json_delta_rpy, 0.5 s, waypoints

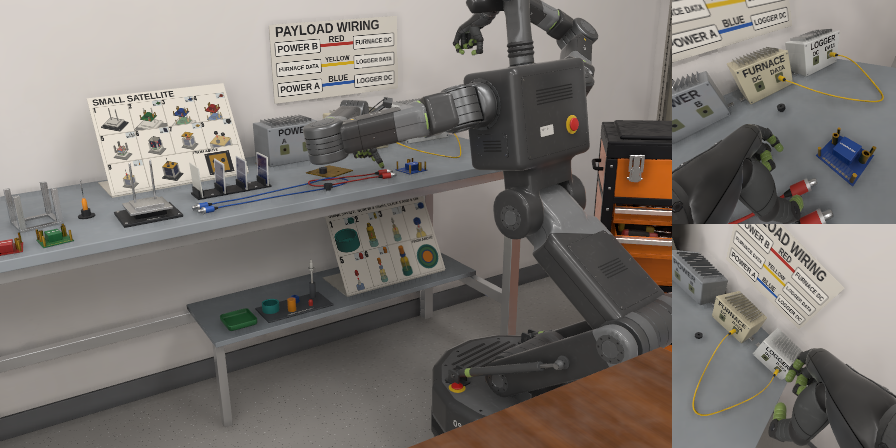R 449 -233 1113, 0 0 -100, 100 0 0, 19, tips 16 23 107, 17 70 107, 6 43 74, -10 40 66, -21 39 59. L 454 148 839, -17 -37 -91, -91 41 0, 46, tips 15 -5 121, 15 -88 122, 6 -44 75, -10 -41 66, -21 -39 60. Base. Camera -1070 1425 1341, 76 -56 -33, -60 -80 -4

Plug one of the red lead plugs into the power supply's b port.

{"right": {"position": {"x": -0.1, "y": 0.1, "z": -0.5}, "rotation": {"roll": 0.1, "pitch": 0.2, "yaw": -0.2}, "thumb": {"thumb_x": 0.0, "thumb_y": 0.1, "thumb_z": 0.0}, "index": {"index_x": 0.0, "index_y": -0.1, "index_z": -0.1}, "middle": {"middle_x": 0.0, "middle_y": 0.0, "middle_z": 0.1}, "ring": {"ring_x": -0.1, "ring_y": -0.1, "ring_z": -0.3}, "little": {"little_x": -0.5, "little_y": 0.7, "little_z": -0.5}}, "left": {"position": {"x": -5.2, "y": -13.7, "z": -25.8}, "rotation": {"roll": 0.0, "pitch": 0.1, "yaw": -0.1}, "grip": 0.41, "thumb": {"thumb_x": 0.0, "thumb_y": -4.5, "thumb_z": -3.5}, "index": {"index_x": 0.0, "index_y": 4.0, "index_z": -3.0}, "middle": {"middle_x": -0.2, "middle_y": 0.5, "middle_z": -0.3}, "ring": {"ring_x": -0.1, "ring_y": 0.9, "ring_z": -0.1}, "little": {"little_x": -0.4, "little_y": 0.0, "little_z": 0.2}}, "base": {"forward": 0.0, "left": -0.2, "turn_left": 0.0}}
